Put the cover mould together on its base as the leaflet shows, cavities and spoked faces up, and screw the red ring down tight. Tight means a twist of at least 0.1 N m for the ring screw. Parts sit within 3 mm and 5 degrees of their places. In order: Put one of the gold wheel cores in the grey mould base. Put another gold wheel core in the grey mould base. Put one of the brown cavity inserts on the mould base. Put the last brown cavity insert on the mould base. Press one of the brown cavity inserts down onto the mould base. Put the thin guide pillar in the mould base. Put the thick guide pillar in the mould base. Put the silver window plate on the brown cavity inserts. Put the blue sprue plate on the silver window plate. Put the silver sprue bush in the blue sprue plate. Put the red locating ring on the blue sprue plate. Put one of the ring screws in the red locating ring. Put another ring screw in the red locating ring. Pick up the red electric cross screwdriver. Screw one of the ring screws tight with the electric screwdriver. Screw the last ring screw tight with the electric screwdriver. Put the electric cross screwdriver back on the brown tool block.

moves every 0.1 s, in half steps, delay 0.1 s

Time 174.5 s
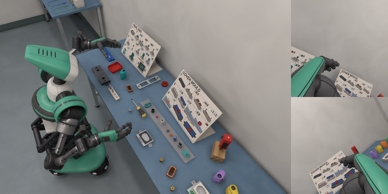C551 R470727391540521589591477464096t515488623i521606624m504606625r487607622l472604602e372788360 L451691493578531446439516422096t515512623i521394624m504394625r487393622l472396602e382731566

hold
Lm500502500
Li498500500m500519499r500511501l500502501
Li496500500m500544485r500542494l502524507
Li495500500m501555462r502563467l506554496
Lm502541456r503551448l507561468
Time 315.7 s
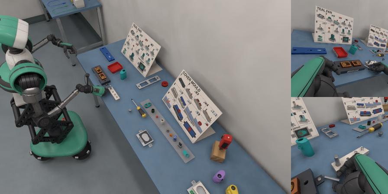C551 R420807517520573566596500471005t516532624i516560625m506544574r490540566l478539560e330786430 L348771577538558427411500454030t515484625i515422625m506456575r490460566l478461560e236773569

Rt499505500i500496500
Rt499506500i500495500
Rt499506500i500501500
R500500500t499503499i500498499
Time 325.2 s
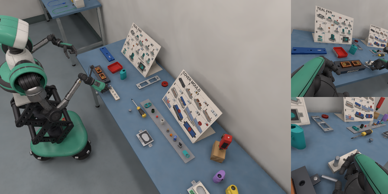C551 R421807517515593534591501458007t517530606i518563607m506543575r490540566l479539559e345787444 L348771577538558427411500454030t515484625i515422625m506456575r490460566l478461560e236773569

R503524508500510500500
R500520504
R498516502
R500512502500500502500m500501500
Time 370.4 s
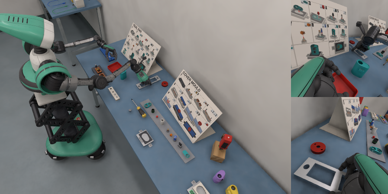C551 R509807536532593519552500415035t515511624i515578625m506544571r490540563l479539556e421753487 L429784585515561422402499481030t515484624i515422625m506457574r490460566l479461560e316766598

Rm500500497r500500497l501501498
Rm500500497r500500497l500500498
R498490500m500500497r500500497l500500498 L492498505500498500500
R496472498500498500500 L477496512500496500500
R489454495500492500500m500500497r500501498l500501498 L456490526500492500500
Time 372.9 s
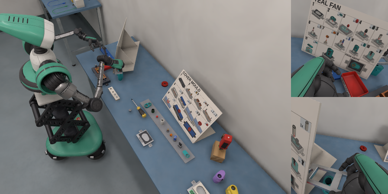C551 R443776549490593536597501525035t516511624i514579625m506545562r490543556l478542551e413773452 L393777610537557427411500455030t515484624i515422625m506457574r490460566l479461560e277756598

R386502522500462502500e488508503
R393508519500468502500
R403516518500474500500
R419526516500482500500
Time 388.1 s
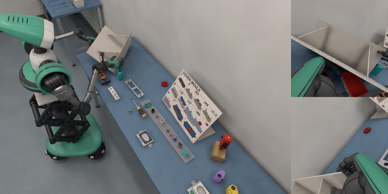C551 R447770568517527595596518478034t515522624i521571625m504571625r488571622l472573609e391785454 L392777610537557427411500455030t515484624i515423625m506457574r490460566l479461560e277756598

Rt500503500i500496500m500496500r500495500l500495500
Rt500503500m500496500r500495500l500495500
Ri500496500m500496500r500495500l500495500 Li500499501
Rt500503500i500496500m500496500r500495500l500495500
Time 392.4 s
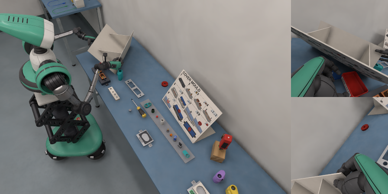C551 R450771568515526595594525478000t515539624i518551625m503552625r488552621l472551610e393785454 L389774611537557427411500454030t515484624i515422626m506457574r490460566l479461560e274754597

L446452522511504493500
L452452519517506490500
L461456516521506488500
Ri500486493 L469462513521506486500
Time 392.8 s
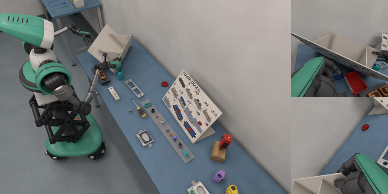C551 R450771568515526595594525478000t515539624i520551625m503552625r488552621l472551610e393785454 L380766615539561431411508456030t515484624i515422626m506457574r490460566l479461560e270754594

L477466512521506486500
Ri498487494l501496499 L483470512521508486500
Ri495491496 L489474513521508486500
L495478515521506486500
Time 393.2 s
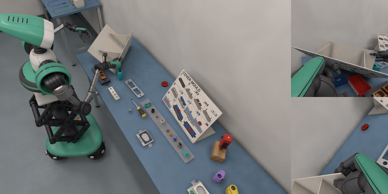C551 R450771568515526595594525478000t515539624i525551625m503552625r488552621l472551610e393785454 L375759618543566439410523462030t515484624i515422626m506457574r490460566l479461560e268757591

R500500500i498486494m501493496l502496498 L501480514523504486500
L505482514523506486500
L509486513523506486500
Ri500485493l503496498 L513488513521506486500
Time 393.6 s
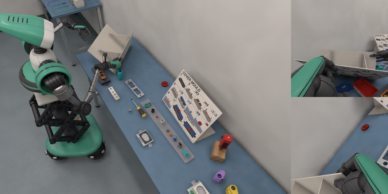C551 R450771567515526595594525478000t514539624i519551625m504552625r488552621l471550610e393785454 L375755622548571449412539472030t515484624i515422626m506457574r490460566l479461560e271759590

L515490513521504486500
Ri501484493 L518490514521504486500e513504507
Ri503483492 L518492514523506486500
Ri500485493l502497499 L518490514523506486500
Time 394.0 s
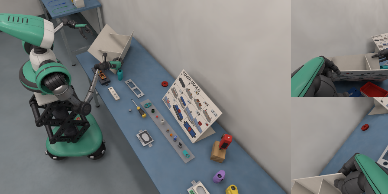C551 R450771568515526595594525478000t515539624i519551625m504552625r488552621l472550609e393785454 L378753625553573457416550480030t515484624i515422626m506457574r490460566l479461560e273760591

Ri497489495r500499500 L517490512521506486500
Ri499487494 L519490512521504486500
L519492512523504486500
L518492514523504486500
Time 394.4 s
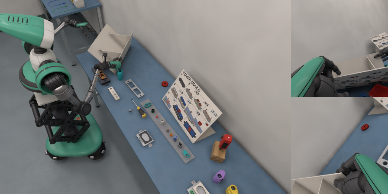C551 R450771567515526595594525478000t515539624i521551625m504552625r488552621l472551610e393785454 L383751628560573466422562493030t515484624i515422626m506457574r490460566l479461560e278762593

L518492514521506486500
L518492514521506486500
L517492512521506486500
L515494513521504488500
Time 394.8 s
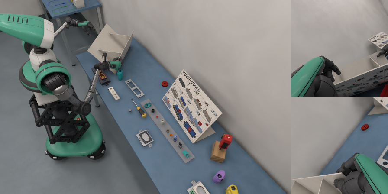C551 R450771568515526595594525478000t515539624i521551625m504552625r488552621l472551610e393785454 L386750631566571474427569504030t515484624i515422626m506457574r490460566l479461560e282764594

L513494511517502490500
L509496507511502493500
Rt503529486r500497499l502496498 L504496504506502495500
hold
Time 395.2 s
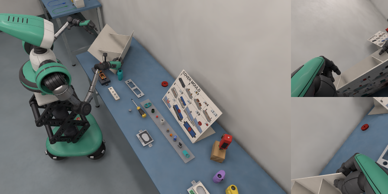C551 R450771567515526595594525478000t515539624i521551625m504552625r488552621l472551610e393785454 L389749633570568480433573514030t515484624i515422626m506457574r490460566l479461560e286765594

L500500500
hold
hold
Lt500501500i500499500m500500501
Lt500507501i501492501m500499512r500501505l501501501
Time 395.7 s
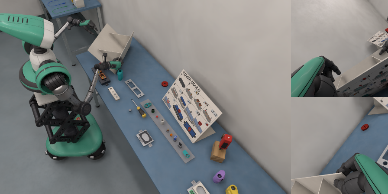C551 R450771568515526595594525478000t515539624i521551625m504552625r487552621l472550609e393785454 L389748633571568481434573515030t515484624i515422626m506457574r490460566l479461560e286765595

Lt500516501i503482501m499489532r499498527l502503513
Lt500522499i505480499m498460546r496472551l499491538
Lt500521498i505482498m498441537r497442548l493459546
Li503489497m499449517r499442527l491435528
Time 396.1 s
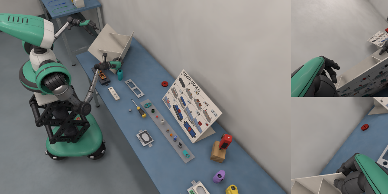C551 R450771568515526595594525478000t515539624i521551625m504552625r487552621l472550609e393785454 L389749633571568481434573515069t515503625i519403626m505434617r488448608l479460588e286765595

Lm500477502r501460504l494447505
Lm500491500r501483498l499473494
Lm500496500r500492499l501491496
Lm500497500l500496498
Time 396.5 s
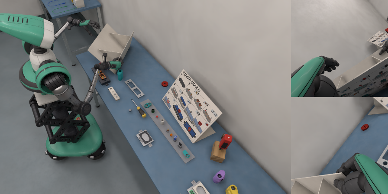C551 R450771568515526595594525478000t515539624i521551625m504552625r487552621l472550609e393785454 L389748633571568481434573515096t515512623i521394624m504395626r488395622l472398604e286765595

Ll500498499
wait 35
Rt502529486m501494497r501497499l503497499
hold
hold
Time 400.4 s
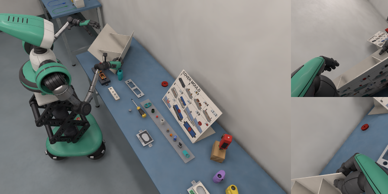C551 R450771568515526595594525478000t515539624i521551625m504552625r487552621l472550609e393785454 L389748633571568481434573515096t515512623i521394624m504394625r488393622l472396602e286765595

hold
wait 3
L516506498500504502500t500494501i500505501m500502500r500502500l500501501
L532514497502506502500t500488501i500512501m500507500r500507500l500505503
L540520494502506502500t500485501i500516501m500512500r500512500l500508504
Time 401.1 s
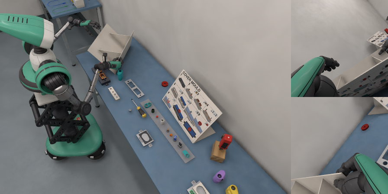C551 R450771568515526595594525478000t515539624i521551625m504552625r488552621l473550610e393785454 L392750633570569479433573517093t515506624i521400625m504397625r488396622l472397603e288765596

L539526492500504502500t500487500i500514500m500512500r500511500l501508504
L535530490t500488500i500513500m500512500r500511500l501508504
L533530491t500494500i500506500m500512500r500511500l501508503
L527526491t500493500i500506500m500512500r500511500l500509502e510506499
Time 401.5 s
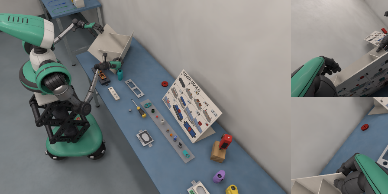C551 R450771568515526595594525478000t515539624i521551625m504552625r488552621l473550609e393785454 L399755632568569478433572518064t515492624i521416625m504410625r488409622l473407608e292765597

L521522492t500495500i500502500m500499500r500508500l500509501
L512512495t501491500i500504500m500497500r500505500l500507500
Lt500498500i500502500m500503500l500502500
L500500500t500499500m500504500l500501500
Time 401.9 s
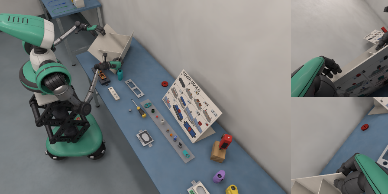C551 R450771568515526595594525478000t515539624i521551625m504552625r488552621l473550609e393785454 L402758630569569478433572518052t515484624i521420625m504414625r488419622l473418609e294767596

Lt500502500m500501500
Lt500501500m500501500
Lm500503500
L498500500
Lt500495500i500505500m500504500r500505500l500505500
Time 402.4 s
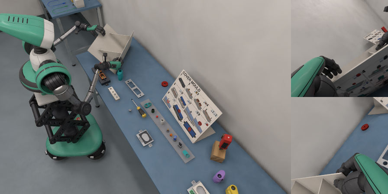C551 R450771568515526595594525478000t515539624i521551625m504552625r488552621l473550609e393785454 L402759630569569478433572518050t515485624i521421625m504419625r488420622l473418609e294767596

L498500500m500505500
Rt503529486i499487494r500496498l501496498 Li500505500m500505500r500506500l500504500
Lt500496500i500504500m500505500r500506500l500505500
Lt500496500i500504500m500505500r500506500
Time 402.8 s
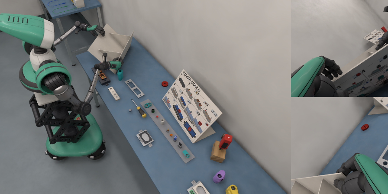C551 R450771568515526595594525478000t515539624i521551625m504552625r488552621l472550609e393785454 L402759630569569478433572518041t515481624i521426625m504424625r488425622l473423609e294767596

Lt500496500i500504500m500505500r500506500l500505500
Lt500496500i500504500m500505500r499506500l500505500
Lt500496500i500504500m500505500r499506500l500505500
Lt500496500i500504500m500505500r500506499l500505500
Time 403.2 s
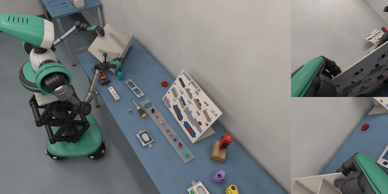C551 R450771568515526595594525478000t515539624i521552625m504552625r487551621l472549609e393785454 L402759630569569478433572518031t515477624i521431625m504431625r488432622l472429609e294767596

Lt500496500i500504500m500505500r500506499l500505500
Lt500495500i500504500m500505500r500506500l500505500
Lt500495500i501504500m500505500l500505500
Lt500495500i501504500m500505500r500505500l500505500
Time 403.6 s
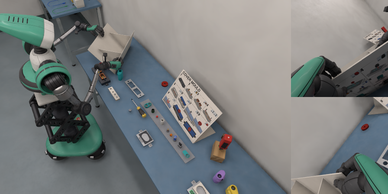C551 R450771568515526595594525478000t515539624i521552625m504552625r487551621l472549609e393785454 L402759630569569478433572518019t515471624i521436625m504438626r487441622l472436609e294767596

Lt499495500i500504500m500505500r500506500l500505500
Lt499495500i500504500m500506500r500506500l500506500
Lt500495500i500504500m500506500r500505500l500506500
Lt500495500i500504500m500506500r500501499l500505500
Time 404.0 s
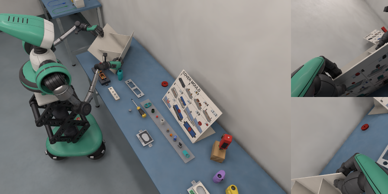C551 R450771568515526595594525478000t515539624i521551625m504552625r487551621l472550609e393785454 L402759630569569478433572518009t515466625i521441625m504443626r487446622l472442609e294767596

Ri499488495m500495498l503497499 Lt500495500i500505500
Lt500500499i500505500m500501499
Lt500500499i500505500m500501499
Lt501491497i500502499m500504498l501504500
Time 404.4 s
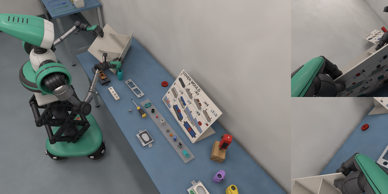C551 R450771568515526595594525478000t515539624i522552625m504552625r487551621l472550609e393785454 L402759630569569478433572518001t515463625i521446625m504447626r487447621l472447609e294767596

Lt502478492i499507496m500507497r501502499
Lt504468486i499513493m501509496r501503499
Lt504467485i499515493m501511495l501503499
hold
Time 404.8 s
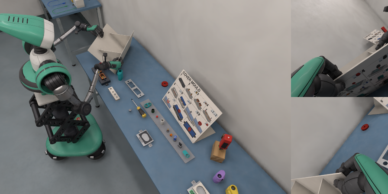C551 R450771568515526595594525478000t515539624i522552625m504552625r487551621l473550609e393785454 L402759630569569478433572519000t515460624i522448625m504448626r488447621l472448610e294767596

Li496514493r500503499l501504499
Lt503468484
Ll501503499
Lr501504498l502503498
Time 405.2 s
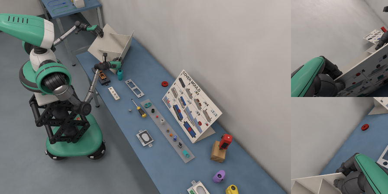C551 R450771568515526595594525478000t515539624i522552625m504552625r487551621l473550609e393785454 L402759630569569478433572519000t515460624i520448624m504448626r487448621l472449610e294767596

R504494502 L504494502
R513482505 L511482505500498500500
R525476510500496502500 L514476503500494500500
R534478515500490502500e543480508 L516474498500490502500
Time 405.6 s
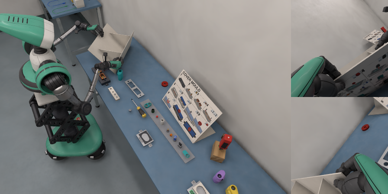C551 R451769568515526595594525479000t515539624i522552625m504552625r487551621l473550609e395784456 L403757631569570479433572519000t515460624i518448624m504448626r488448621l472449609e295766597

R538484516500486502500 L513478493500486502500
R538488516500486502500 L509482489500484500500
R534492517500486502500i497486493m501494497l500498499 L505488487500484500500
R532494517500486502500 L505490487500484500500
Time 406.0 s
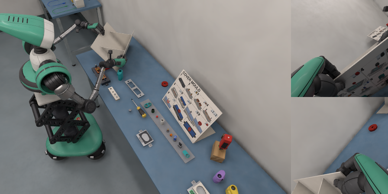C551 R458767571507526596595527486000t515540624i522552626m504552625r487551621l474549609e402780456 L406753630569570484431571514000t515460624i518448624m504448626r488448621l472450609e293765598

R532496515500486502500 L507492485500486502500
R534498515500486502500t504527487i501483493 L508492483500486502500
R533498513502486502500 L510492481500484502500
R531498511502486502500i502482492m500493497 L510494477500484500500
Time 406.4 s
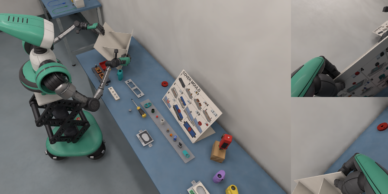C551 R465766574497526596596527496000t514540623i517553625m504552625r487551620l472548609e410776456 L407752628569571491429570507000t515460624i518448624m504448626r488449621l472450609e290764597

R523498508500490502500 L508494479500488500500m501510494r500502499l501502499
R510496503 L505496487
R500498502500498502500i500483493r501498499l500499500
Re506496497
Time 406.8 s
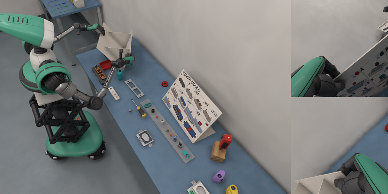C551 R470765575490526596596528502000t515540624i520553626m504552625r487550620l473548608e415772456 L408751625569572496428569502000t515460624i518448624m505448626r488449621l472450609e287763597

Le496498500
Rt503527487i501482492l500499500
hold
Ri501481491 L502500498
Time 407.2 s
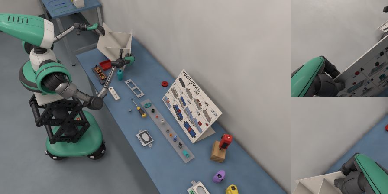C551 R471765575490525596596529503000t515540624i518553626m504552625r488551620l472548609e416771456 L408751625569572496428569502000t515460624i518448624m506448626r487449621l472450609e286763597

R498498502500498500500 L503500492500498498500
R503496506500496500500 L505498485500496498500
R507496507500492500500i498485493l499499499 L506498481500492500500
R511498507500490502500 L510498477500490500500
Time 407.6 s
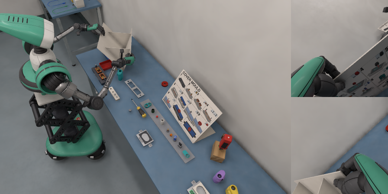C551 R471765575489526596596528503000t516540624i522553626m504552625r488550620l472548609e417770456 L409751624570572497428570501000t515460624i518448624m506449626r487449621l472450609e286763596

R519500504500488502500 L513498469500490500500
R526500501500486502500i501480491m501492496r500498499l501498500 L516498462500488500500
R528500499500484502500i502479490 L520498456500486502500
R528502497500484502500 L521500452498486502500
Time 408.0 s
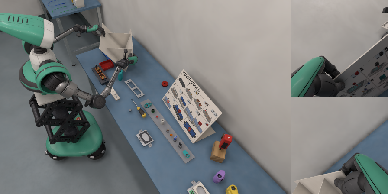C551 R477765575480526595595529512000t515541623i520554626m504553626r487551621l471548609e423764454 L411750618569572503428569495000t515460624i518448624m506449626r487449621l471450609e285764595

R528500495500484502500t502525488i499482492 L523498447498486502500
R527500493500484502500 L523498445500486500500
R527500493500484502500 L525500445500486500500
R527502493498486502500i502479490 L525502445498486500500
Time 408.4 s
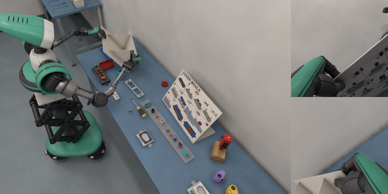C551 R484766572472525593593530520000t515541623i517554626m505553626r487551620l471548609e427760454 L414749610568573509428568488000t514460624i518448624m506449626r488449621l471450609e289769591

R526504495498486502500 L525504447498486502500
R526506497498484502500 L525506447500486502500
R526504499500484502500i500481491m500491495 L527506447500486500500
R526506499500484502500 L527506447500486500500
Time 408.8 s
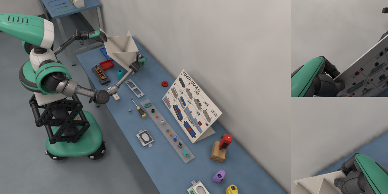C551 R491766570463525590591531528000t515541623i520553626m505552626r487551621l471548609e429756457 L417750600566574516429567481000t514460624i518448624m506449626r488449621l471450609e298777583

R524508500500484502500t501525488i499482492l501498499 L527510449498486500500
R522510500498484502500 L525510451498486500500
R520510502498486500500i498484493m501492496r500498499 L524510455500488500500
R513508505498488500500i495488495l501498499 L520510464500490500500
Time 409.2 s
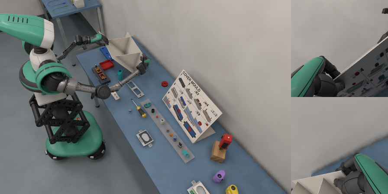C551 R498768568454525586587531537000t516541623i525553626m504552625r487551621l472549609e431751465 L421751591564574522431567474000t514460624i518448624m506449626r488449620l472450609e306784573

R503504506 L514508479
Ri496486494 L509506489
Ri497483492m500491495l502496498
R488500505500498502500
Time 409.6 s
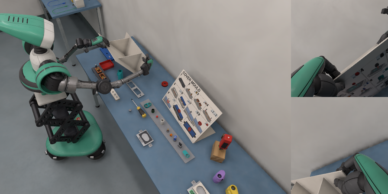C551 R500769567451525583586531541000t516541623i523554626m504553626r487552621l472550610e432746471 L424752587563574525432568471000t514460624i518448624m506449626r488449620l472450609e310786567

Ri496484493l503496498
hold
R493504507
R494508505t501524489i499481492 L508508495500500500500t504468484m499511494r500501500
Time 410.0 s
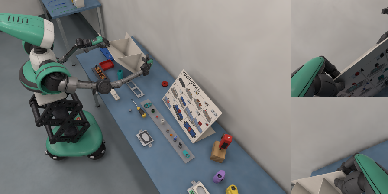C551 R500769567451524584586531542000t515542623i521554626m503553625r487552621l472550609e432747471 L424752587563574525432568471000t514460624i518448624m506449625r488449620l472450609e310786567

R498512504500498504500 L509510493502500502500
R500516502502496504500t502524489i500480491l504496498 L509510491502498502500m500510495
R500514504i502478489 L509510493502498502500i502515493m502507496r500502499
R500514502500498502500i501479490 L509510493
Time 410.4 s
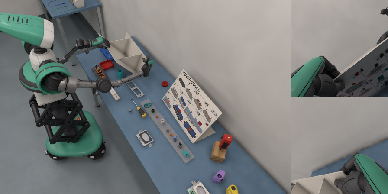C551 R501771567450522583585531543000t514541623i518553626m503553625r487552621l471549609e432745474 L424753586562574527432567472000t514460624i518448624m502449625r487449621l472450609e310786566

Rt501525488i498483492m501492496 L508506495502500502500i501514494
Ri498484493l502497499 Li499511496m501508496l500501500
R494502505i496486494r501498500
Ri492490496 L504504500
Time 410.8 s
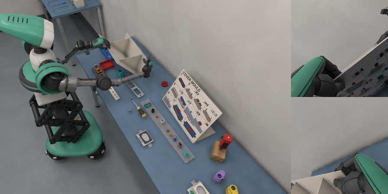C551 R502772567449521584585531543000t517540624i528552626m504552625r487551620l474549609e432743476 L425754585561574528431567472000t514460624i521447625m503449625r487449621l472450609e311786566

Ri493488495 Li500512494
Ri496484492r501497499
Rt500524489i497482492m501491496r501496498l503496498
Rt500518492i497486494m501493497r500497499l502497499 Li498510496l501502499
